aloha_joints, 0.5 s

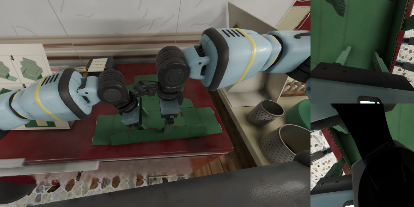R joints 129 28 -98 115 94 -83 0, 428 -79 62, 1 0 -100, 100 -7 1, 110. L joints 108 26 -86 110 84 -72 -12, 439 -2 17, -3 -35 -94, -100 8 0, 64. Torso joints 357. Base. Head -8 52. Camera 205 -10 429, 61 -9 -79, -14 -99 0
[1.892, 0.457, -1.494, 1.917, 1.458, -1.265, -0.217, 0.58, 2.247, 0.490, -1.716, 2.009, 1.645, -1.446, 0.008, 1.00, 0.357, 0.000, 0.000, 0.000, -0.142, 0.909]

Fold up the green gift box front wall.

[1.877, 0.454, -1.513, 1.919, 1.437, -1.258, -0.216, 0.59, 2.253, 0.497, -1.706, 2.096, 1.641, -1.452, 0.088, 1.00, 0.357, 0.000, 0.000, 0.000, -0.142, 0.908]
